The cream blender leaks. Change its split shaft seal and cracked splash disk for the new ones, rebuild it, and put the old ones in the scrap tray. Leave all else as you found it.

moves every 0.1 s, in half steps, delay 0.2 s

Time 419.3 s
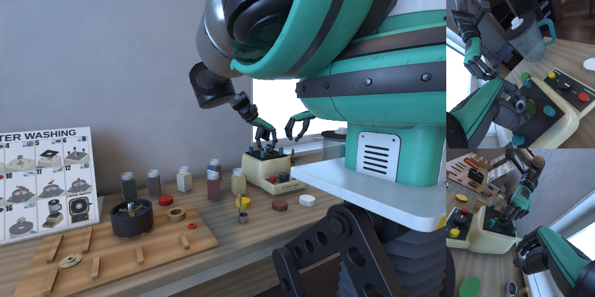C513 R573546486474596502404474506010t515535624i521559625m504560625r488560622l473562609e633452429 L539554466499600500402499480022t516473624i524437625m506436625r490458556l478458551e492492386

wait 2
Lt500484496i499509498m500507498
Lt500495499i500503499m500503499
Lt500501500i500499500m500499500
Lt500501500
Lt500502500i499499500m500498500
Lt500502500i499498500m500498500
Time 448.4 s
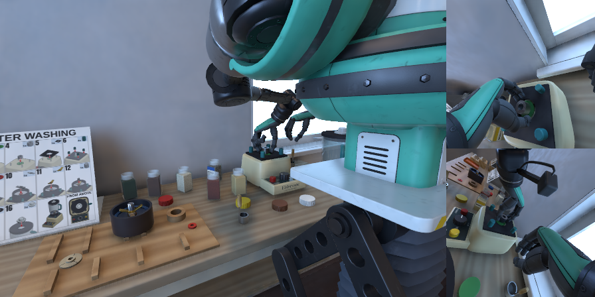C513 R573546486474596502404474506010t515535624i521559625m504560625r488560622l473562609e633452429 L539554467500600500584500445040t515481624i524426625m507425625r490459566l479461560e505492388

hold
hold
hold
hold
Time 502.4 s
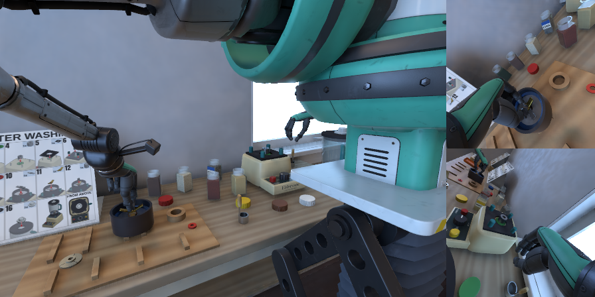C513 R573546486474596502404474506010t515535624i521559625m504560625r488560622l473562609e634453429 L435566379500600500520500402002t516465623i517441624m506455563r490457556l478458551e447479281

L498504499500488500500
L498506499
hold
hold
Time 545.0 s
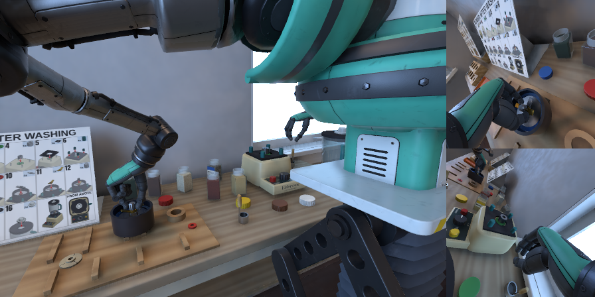C513 R573546486474596502404474506010t515535624i521559625m504560625r488560622l473562609e633452429 L435567380499600500600501491015t515475624i515434625m506456566r490459559l478459552e439483303

L500500500500502500500t500498500i500499500m500499504
L500500500500508500500t500498500m500500502r500500504l501500502
L501502498498518499500m500500502
L501500498498532499500m500500502r500500502l500500502
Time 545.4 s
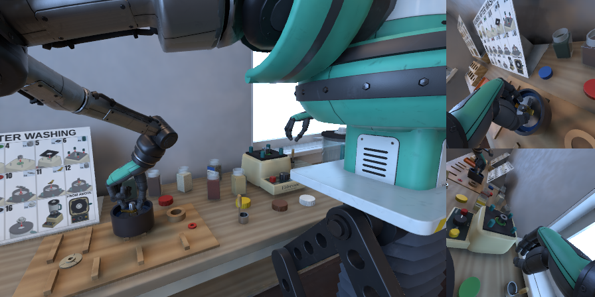C513 R573546486474596502404474506010t515535624i521559625m504560625r488560622l473562609e633452429 L435567380499600500599501488015t515474624i515433625m506456571r490459564l478460556e439482302

L499498497500544500500m500500502l500500502
L498498499500550500500m500500502
L500498500501554498500
L500498500501554498500m500500501
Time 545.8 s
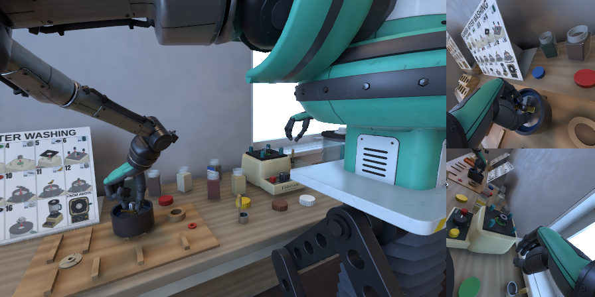C513 R573546486474596502404474506010t515535624i521559625m504560625r488560622l473562609e633452429 L435567380499600499592501462014t515474624i515433625m506456573r490460566l478461559e439477297

L500498500500554500500
L500498500500554500500
L499498502500554500500
L500498500501554498500
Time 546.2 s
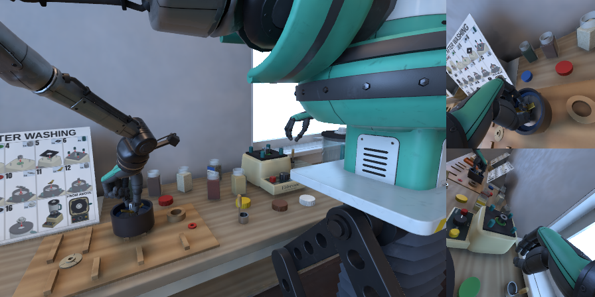C513 R573546486474596502404474506010t515535624i521559625m504560625r488560622l473562609e633452429 L435567380499600499571500430014t515474624i515433625m506456574r490459566l479461559e441471292

L500498500501556498500
L498498499500556500500
L500498500498554499500
L500498500498548499500
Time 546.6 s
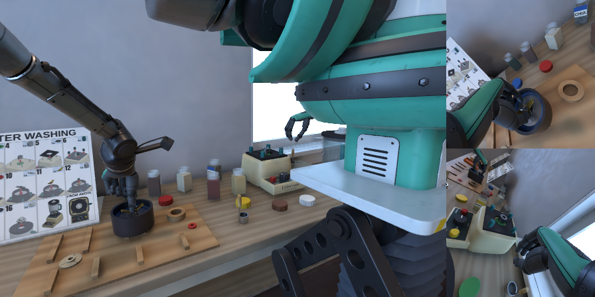C513 R573546486474596502404474506010t515535624i521559625m504560625r488560622l473562609e633452429 L435567379499600499539500408014t515474624i515433625m506456574r490459566l479461559e442466290

L500498500501542498500
L500500500501540498500
L500500500500538500500
L497498501500536500500
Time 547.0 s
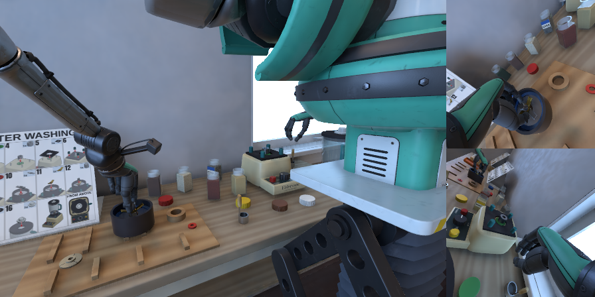C513 R573546486474596502404474506010t515535624i521559625m504560625r488560622l473562609e633452429 L435566379500600499506499400014t515474624i515433625m506456574r490459566l479461559e442464291

L500498500500538500500
L500498500500546500500
L503498499500552500500
L502496501501554498500
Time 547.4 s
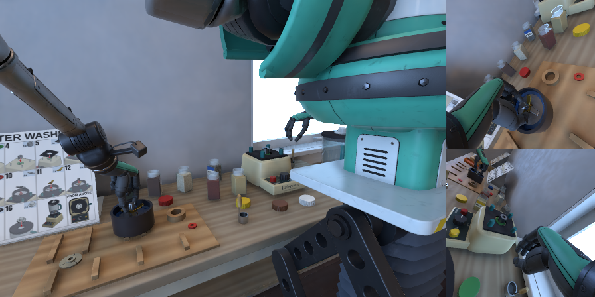C513 R573546486474596502404474506010t515535624i521559625m504560625r488560622l473562609e633452429 L434566379499600499482499402014t515474624i515433625m506456574r490459566l479461559e441466292

L503498502501548498500
L502500501500536500500
L500500500500522500500
hold
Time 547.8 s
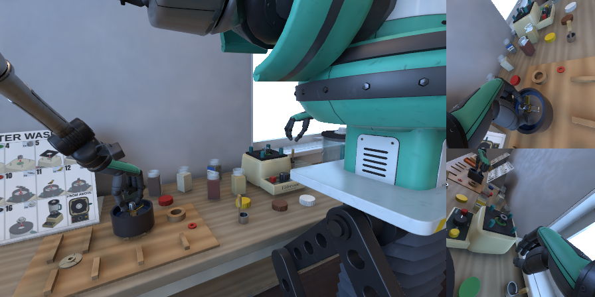C513 R573546486474596502404474506010t515535624i521559625m504560625r488560622l473562609e633452429 L435566380499600500451499413014t515474624i515433625m506456574r490459566l479461559e440471294

hold
hold
Lt500501500i500504500
hold
Li500505500
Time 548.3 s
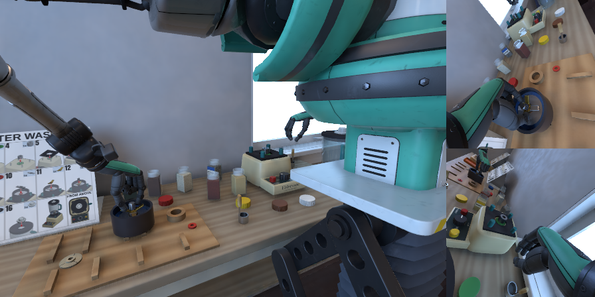C513 R573546486474596502404474506010t515535624i521559625m504560625r488560622l473562609e633452429 L435566380500600500448499415014t515474624i515434625m506456574r490459566l479461559e440472294

Li500505500
Li500505500
Li501505500
Lt500498500i500502499
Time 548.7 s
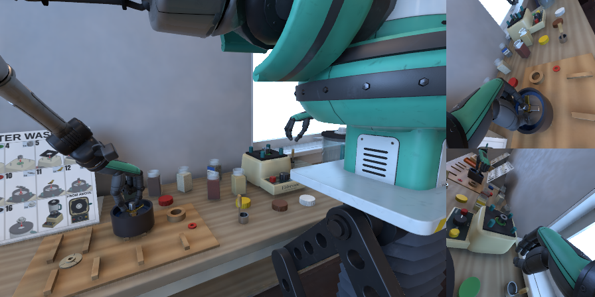C513 R573546486474596502404474506010t515535624i521559625m504560625r488560622l473562609e633452429 L435566380500600500448499415012t515475624i515439626m506456574r490459566l479461559e440472294

Lt500494499i501506498m500500499r500500499
Lt500488497i501510496m500500497r500500497l500500498
Lt500486496i502513495l501500497
Lt500491498i501509497m500500497r500500497
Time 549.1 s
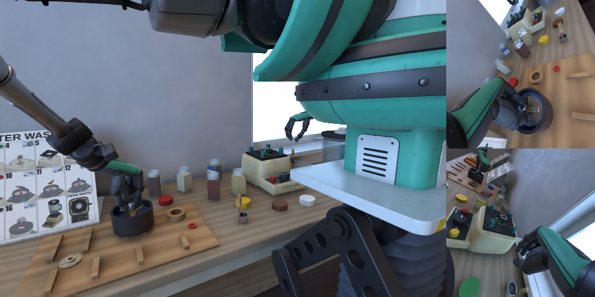C513 R573546486474596502404474506010t515535624i521559625m504560625r488560622l473562609e633452429 L435566380500600500448499415006t516471624i516443624m506456573r490459565l478461559e440472294

Lt501495500i501505499m500500497r500500497l501499498
L500500500t501498500i501503500m500500497r500500497l500500498
Lt501497499m500500497r500500497l500500498
L500502500t500495499i500506499m500500497l500500498
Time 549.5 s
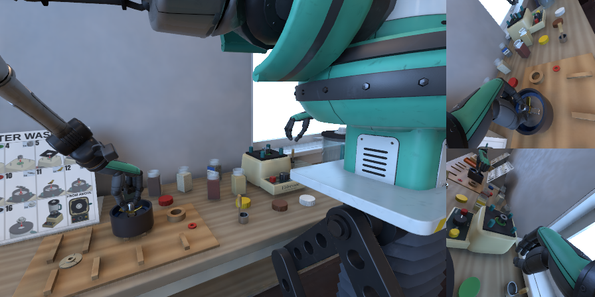C513 R573546486474596502404474506010t515535624i521559625m504560625r488560622l473562609e633452429 L435566380499600500448499415006t516471624i517444625m506456568r490460561l479460555e440472294

Lt500494499i500506498m500500497r500499498
hold
L500502500t500492499i501507498l500499499
L500502500500498500500t501490498i502508498m500499499r499499499
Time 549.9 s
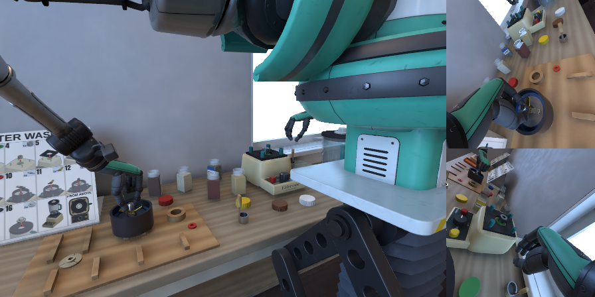C513 R573546486474596502404474506010t515535624i521559625m504560625r488560622l473562609e633452429 L435566380499600500448499415005t515471624i516444625m507456565r490459558l479460553e440472294

L500502500500494500500t501489497i502510497m500499498r499499498l500499499
L501502498500486500500t501488497i502511496l500499499
L501502498500474500500t501487496i501512495r500499498
L501502498500464500500t502486496i502513495m500500499l500500499
